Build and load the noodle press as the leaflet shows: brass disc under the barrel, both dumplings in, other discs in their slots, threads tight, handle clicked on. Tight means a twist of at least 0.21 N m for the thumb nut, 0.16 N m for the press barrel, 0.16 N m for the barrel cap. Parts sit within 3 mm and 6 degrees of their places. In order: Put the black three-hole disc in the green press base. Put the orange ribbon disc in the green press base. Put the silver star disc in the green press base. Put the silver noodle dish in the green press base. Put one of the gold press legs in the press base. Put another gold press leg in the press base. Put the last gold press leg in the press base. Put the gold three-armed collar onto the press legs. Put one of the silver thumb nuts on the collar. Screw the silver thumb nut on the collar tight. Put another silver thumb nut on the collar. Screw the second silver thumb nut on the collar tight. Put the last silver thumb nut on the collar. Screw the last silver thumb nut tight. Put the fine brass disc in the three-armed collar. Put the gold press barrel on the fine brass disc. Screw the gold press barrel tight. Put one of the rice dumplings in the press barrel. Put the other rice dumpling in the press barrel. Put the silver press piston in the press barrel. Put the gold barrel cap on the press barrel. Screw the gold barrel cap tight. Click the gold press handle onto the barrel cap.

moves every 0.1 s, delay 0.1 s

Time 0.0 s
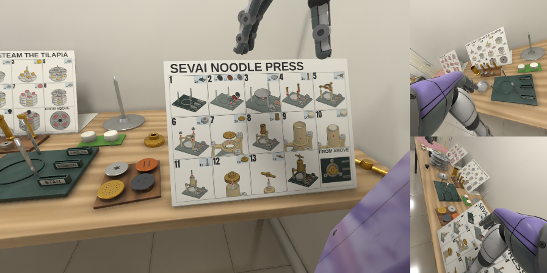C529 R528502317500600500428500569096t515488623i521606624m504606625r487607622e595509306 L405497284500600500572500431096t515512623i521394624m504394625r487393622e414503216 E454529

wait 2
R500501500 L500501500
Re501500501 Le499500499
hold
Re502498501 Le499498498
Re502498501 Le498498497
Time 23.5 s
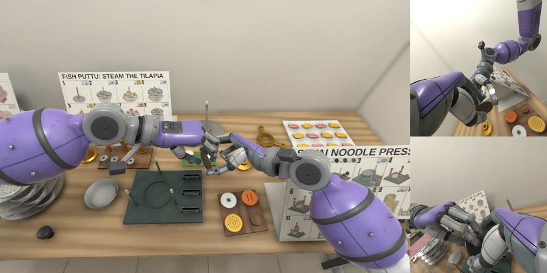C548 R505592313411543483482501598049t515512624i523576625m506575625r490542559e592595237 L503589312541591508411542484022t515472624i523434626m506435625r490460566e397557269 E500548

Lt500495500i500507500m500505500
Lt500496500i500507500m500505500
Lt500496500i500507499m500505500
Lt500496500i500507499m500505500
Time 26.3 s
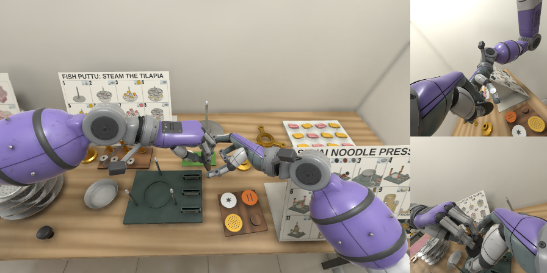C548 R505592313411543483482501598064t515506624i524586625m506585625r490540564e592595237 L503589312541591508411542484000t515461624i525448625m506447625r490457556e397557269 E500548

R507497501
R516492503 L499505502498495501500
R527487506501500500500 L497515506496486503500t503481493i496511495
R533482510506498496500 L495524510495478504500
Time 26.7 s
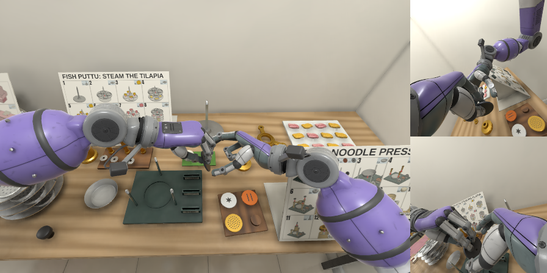C548 R512589314411543484482500598067t515506624i524588625m506588625r490541566e597591237 L502592313539592509412540475000t515461624i524448625m506447625r490457556e397558268 E500548

R532478513515495489500 L494528513494473505500
R529475516522493483500 L493529514493471506500
R528475516524492482500 L493530515493469506500
R528476515524492482500 L493530515494468506500
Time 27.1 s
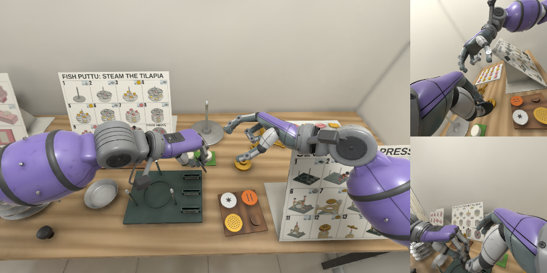C548 R523582319421560489474482595068t515505624i524588625m506588625r490541566e604585241 L499602318529595512424530443000t515461624i523448625m506447625r490457556e399564266 E500548

R528476515524492482500 L493531515494468506500
R527477515523492482500t500501500i500499500 L493530516494469506500
R526478516523492482500 L493530516493470506500
R527477516523492482500 L493531516493470507500
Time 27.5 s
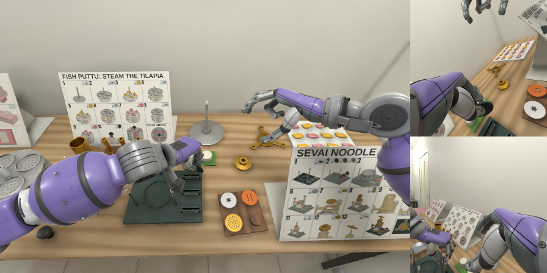C548 R537572327442581508453459578067t515506624i524588625m506588625r490541566e612574248 L495617325514598512459517410000t515461624i523448625m506447625r490457556e411581263 E500548

R528477515524492482500 L493532516493469507500
R525480513521494485500 L494529514494472506500
R518485509516495488500 L495523512495477505500e529512506
R511490506510497492500 L496515508496484504500
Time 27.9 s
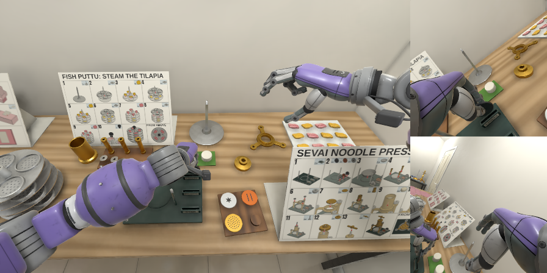C548 R547564333458586527438450560066t515506624i524588625m506588625r490541566e615568250 L492628330504600506492507401000t515461624i523448625m506447625r490457556e422588263 E500548

R505495503505498496500 L498507504
R501499501 L500502500500498501500
hold
hold
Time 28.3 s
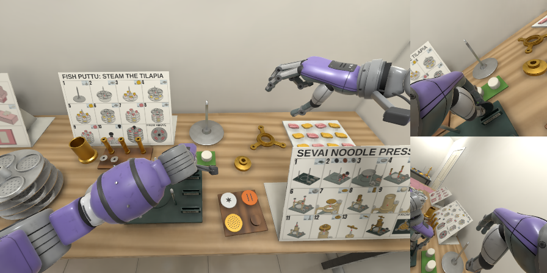C548 R549562335462587532433450555066t515506624i524588625m506588625r490541566e616567250 L491631331500600504503504400000t515461624i523448625m506447625r490457556e427590265 E500548

L500501500
L500503500
L500505500
L500506500500500501500
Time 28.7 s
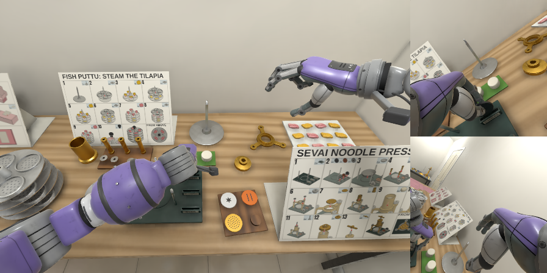C548 R549562335462587532433450555066t515506624i524588625m506588625r490541566e616567250 L491632331500600504503504400000t515461624i523448625m506447625r490457556e427590264 E500548

L500506500
L501505500
L500506500
L500506500
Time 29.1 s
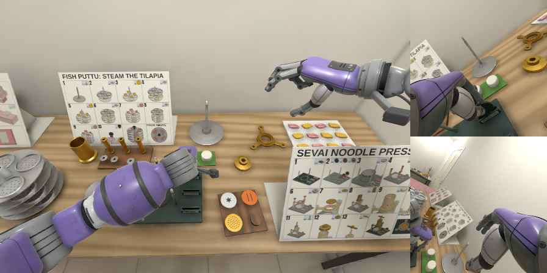C548 R549562335462587532433450555066t515506624i524588625m506588625r490541566e616567250 L491634331499600504503504400000t515461624i523448625m506447625r490457556e428591264 E500548

L500506500
L500505500
L500505500
L499506500
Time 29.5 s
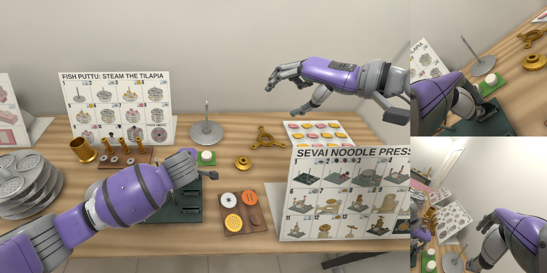C548 R549562335462587532433450555066t515506624i524588625m506588625r490541566e616567250 L491637331499600504503504400000t515461624i523448625m506447625r490457556e428591263 E500548

L500506500
L499506500
hold
L500502499
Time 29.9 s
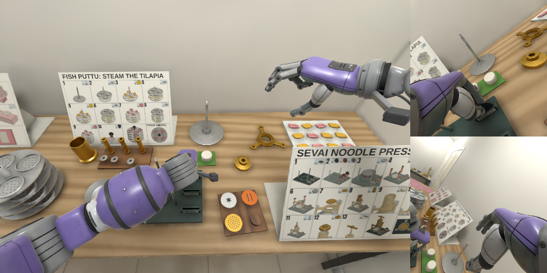C548 R549562335462587532433450555066t515506624i524588625m506588625r490541566e616567250 L491639332500600505503505400000t515461624i523448625m506447625r490457556e429591263 E500548

L500500500
L500500500i497512495m500507497
hold
hold
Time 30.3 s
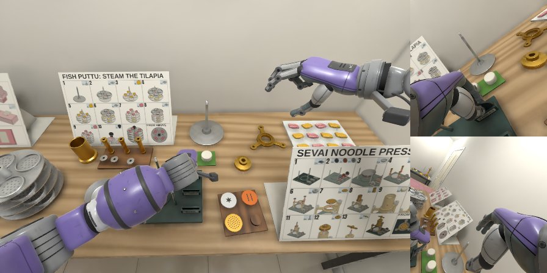C548 R549562335462587532433450555066t515506624i524588625m506588625r490541566e616567250 L491639332500600504503504400000t515461624i523448625m506447625r490457556e429591263 E500548

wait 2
Lt501490497i499506498m500504498
L500500499t500501500i500501500m500501500
Li500499500m500499500
Lt500501500i500498500m500498500
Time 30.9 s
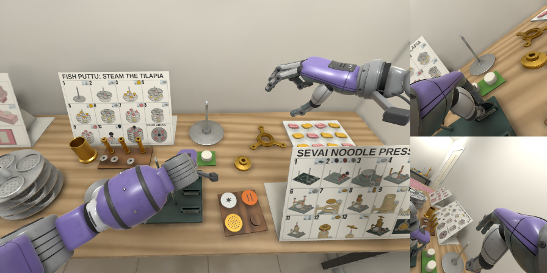C548 R549562335462587532433450555066t515506624i524588625m506588625r490541566e616567250 L491638331500600504503504400000t515462624i523447626m506447625r490457556e429591263 E500548

Lt500501500i500498500m500497500
Lt500502500i500497500m500497500
Lt500504500i500495500m500495500r500501504
Lt500502500r500501505
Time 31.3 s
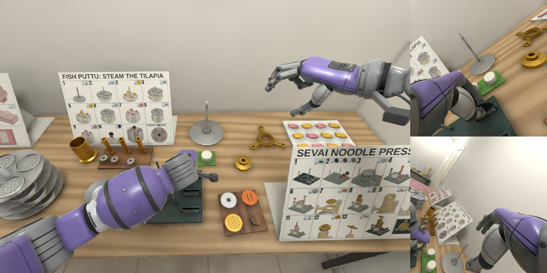C548 R549562335462587532433450555066t515506624i524588625m506588625r490541566e616567250 L491639331499600504503504400005t515464624i523444626m506444625r490457556e429591263 E500548

Li501497500r500501505
Lr500501505
Lt500504500i501495500m500496500r500501505
Lt500506500i500494500m500494500
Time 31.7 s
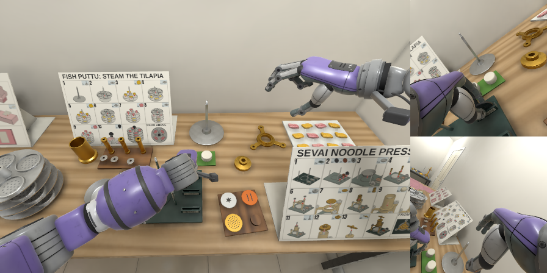C548 R549562335462587532433450555066t515506624i524588625m506588625r490541566e616567250 L491639331499600504503504400012t515466624i524440626m506440625r490459563e429591263 E500548

hold
Lm500498500
hold
hold
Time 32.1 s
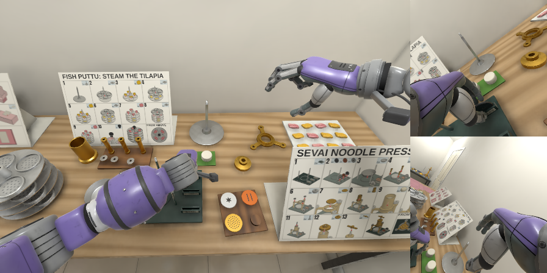C548 R549562335462587532433450555066t515506624i524588625m506588625r490541566e616567250 L491639331499600504503504400023t515472624i523434626m506434625r490459565e429591263 E500548

L500494500
L500484499
L501476499
L503472499500501500500
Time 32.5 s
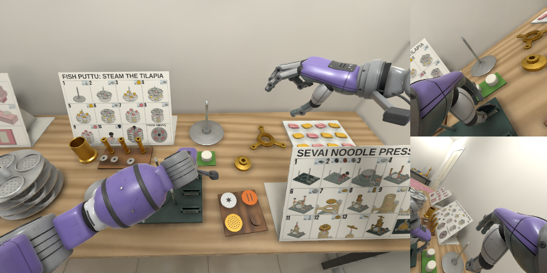C548 R549562335462587532433450555066t515506624i524588625m506588625r490541566e616567250 L491634331500600505503505400023t515472624i523434626m506434625r490459565e428591263 E500548

L510474496500504500500t500505500i500496500m500496500
L521481492500510500500
L534487487499516500500m500496500
L542488484499520500500t501507500i500493500m500493500e514496514
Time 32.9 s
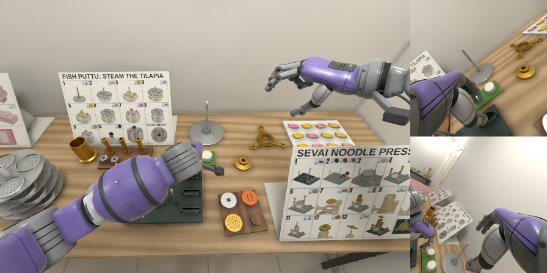C548 R549562335462587532433450555066t515506624i524588625m506588625r490541566e616567250 L498625329500600505493505400031t514476624i523431626m506431625r490459565e429590266 E500548

L547490482499522500500t501504500i500496500m500496500
L549495481499523500500t500508500i500492500m500492500
L551501480499524500500t500502500i500498500m500498500
L549507481499523500500t500507500i500493500m500494500
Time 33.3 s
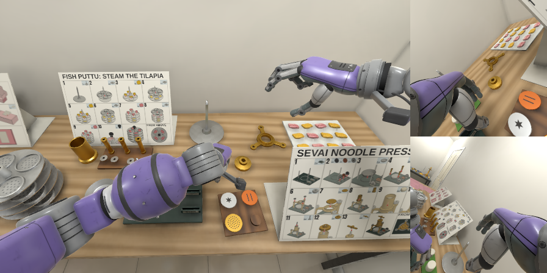C548 R549562335462587532433450555066t515506624i524588625m506588625r490541566e616567250 L520622320501600503458503410046t515483625i524423626m506422626r490459566e439589272 E500548

L546511482499521500500t500503500i500497500m500498500
L540512485499519500500t500508500i500493500m500493500e521497508
L532510488500516499500t500503500i500498500m500497500e516497507
L522508491500511499500t500506500i500494500m500494500
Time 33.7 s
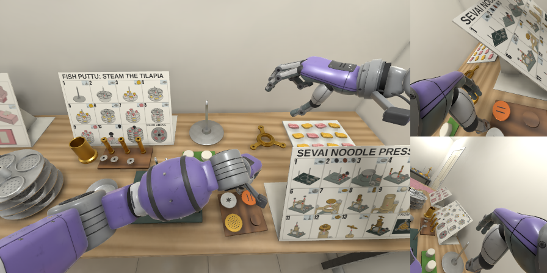C548 R549562335462587532433450555066t515506624i524588625m506588625r490541566e616567250 L536626314501600502436502423057t515489625i524417626m506417626r490459566e447588275 E500548

L514506494500506499500
L506502498500503500500
hold
hold
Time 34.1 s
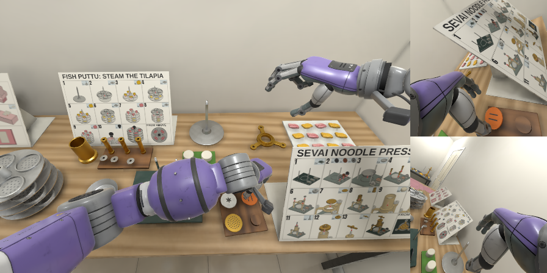C548 R549562335462587532433450555066t515506624i524588625m506588625r490541566e616567250 L541628312501600502430502429065t515493625i524413626m506413626r490459566e450588276 E500548

L499508500
L500517500
L500526501499499499500
L500530501
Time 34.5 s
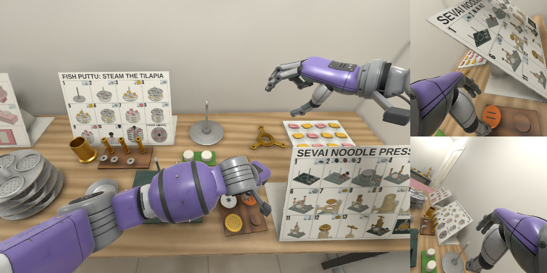C548 R549562335462587532433450555066t515506624i524588625m506588625r490541566e616567250 L541632312501600501430502429066t515494625i524413626m506413626r490459565e450589275 E500548

L499529501
L499524501
L499519501
L500515500
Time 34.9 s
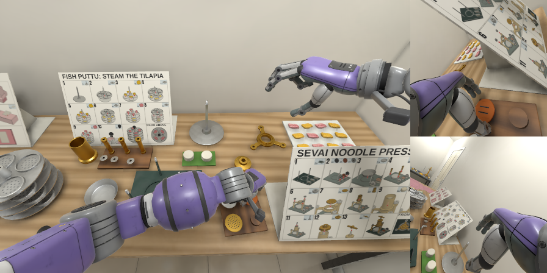C548 R549562335462587532433450555066t515506624i524588625m506588625r490541566e616567250 L541644313502600501430502428066t515494625i524413626m506413626r490459566e451591271 E500548

L500508500
hold
hold
Lt500497500i500501500m500503500
Lt500495500i500503500m500505500
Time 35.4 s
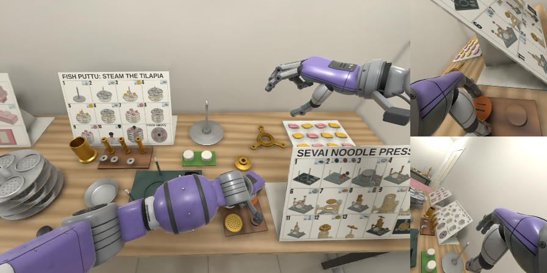C548 R549562335462587532433450555066t515506624i524588625m506588625r490541566e616567250 L541646313502600501430502428065t515493625i524413626m506414626r490459566e452592270 E500548

Lm500505500
Lt500496500i500503500m500505500
Lt500496500i500503500m500505500
Lt500496500i500504500m500505500
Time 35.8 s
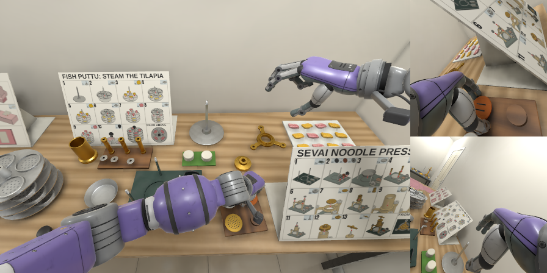C548 R549562335462587532433450555066t515506624i524588625m506588625r490541566e616567250 L541646313502600501430502428055t515488625i524416626m506420626r490459566e452592270 E500548

Lt500496500m500506500
Lt500501500i500504500m500500499
Li500505500
Li500506500
Li500503499
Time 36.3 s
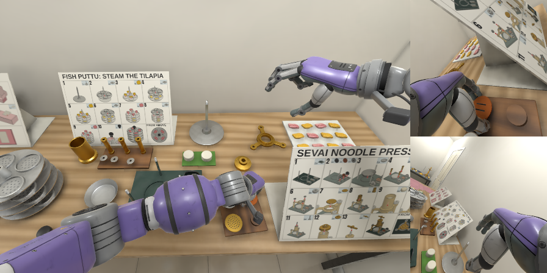C548 R549562335462587532433450555066t515506624i524588625m506588625r490541566e616567250 L541646313502600501430502428051t515489625i524423626m506421625r490459566e452592270 E500548

Lt500494499m500502500
Lt501492499r500500497
R499501499t500502500i500497500m500497500 Li500502500m500502500
R494505497500498499500t500503500i500498500m500498500 L500497500i500504500m500503500r500500497
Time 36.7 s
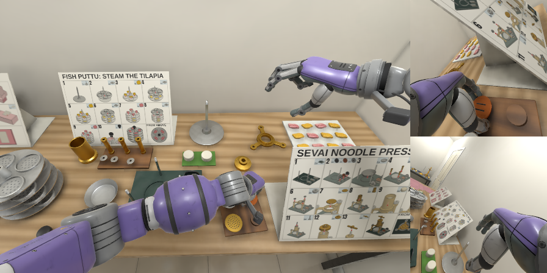C548 R549562335462587532433450555066t515506624i524587625m506588625r490541566e616567250 L541646313502600501430502428049t515486624i524422625m506422625r490459564e452592270 E500548

R488509494499497499500t500505500i500498500m500497500r500500498 L500492500t500495500i499505500r500500497
R482514491499496498500i500496500m500496500r500500501 L500483500e497495507
R479517488498495498500t500506500i500492500m500492500 L499476501499500499500
R477517487498494498500m500493500r500500501 L495473504496499495500r500499498
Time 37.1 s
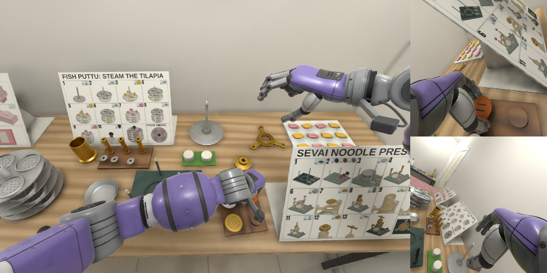C548 R543567332462588529430452553057t515511624i524583625m506583625r490541566e615568251 L541642313502600501430502428049t515487624i523423626m506423625r490459560e451592271 E500548

R477518487498494498500t500505500i500499500m500498500r500500499 L492473507493498491500
R477517488499494498500t500501500i500498500m500498500r500499500 L489473510490497488500
R480516489499494498500t500505500i500493500m500493500 L488474510489496486500
R483513491499495498500t500510500i500488500m500488500 L487474511488496485500
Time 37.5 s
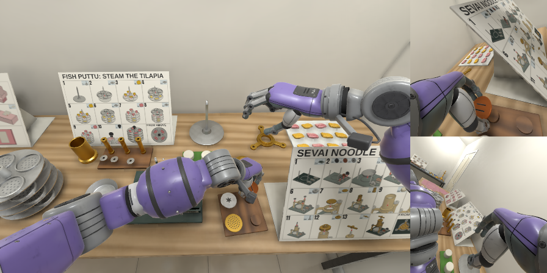C548 R534574326462589524424455548047t515516625i524578625m506577626r490540566e612572251 L538630315516598491433504426049t515487624i523423626m506423625r490458559e445589274 E500548

R488509493499497498500t500505500i500496500m500499500 L487475510488497485500
R494505496t500505499i500498499m500498499r500501498 L488476510489497486500
R498502499t499501500i500497500m500497500r500501500 L488476510488496486500
Rt499504500 L488476510488496485500
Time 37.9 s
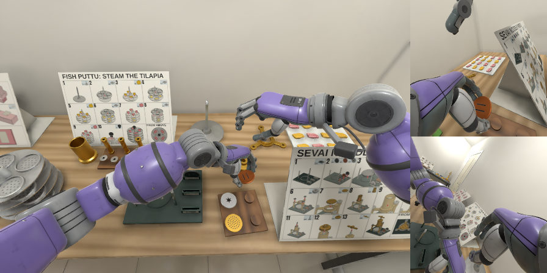C548 R530577323463591522422457545032t516524624i524570625m506571625r490540565e610574252 L533620319537590476438505422049t515487624i523423626m506423625r490458559e436587274 E500548

Rm500497500r500500501 L488476510489496485500
R500500500t500504499m500498499r500500499 L488476510489497486500
Rt500501500m501499500r500499500 L488476510488497486500e488494500
Rt500503500i500498500m500498500 L488477510488496486500
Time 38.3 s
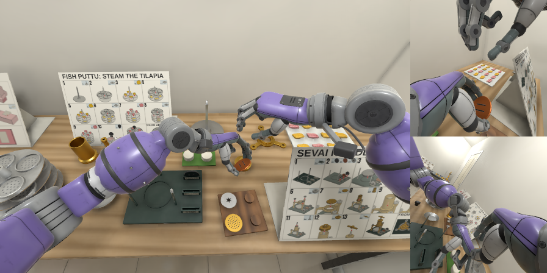C548 R530577324463590522422457545024t515527624i524567625m506566625r490540566e610574252 L529609322556575465443504418049t515487624i523423626m506423625r490458559e431585273 E500548

Rt501504499i500497499m500498499r500500497 L487477510489496485500
Rt500499500i500500499m500501500r500501500 L488477509489497485500
Ri500501500r500500501 L488477509489497485500
Rm500501501r500500502 L491479508490497487500
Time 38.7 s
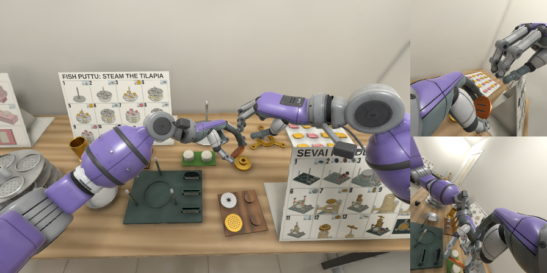C548 R530578324463590521422457545023t515528624i524565625m506566625r490540565e610574252 L524597327574552457449502414049t514487624i523423626m506423625r490458559e426584272 E500548

L492484507492497490500
L496491504495498494500
Lt502493500i500503500
hold
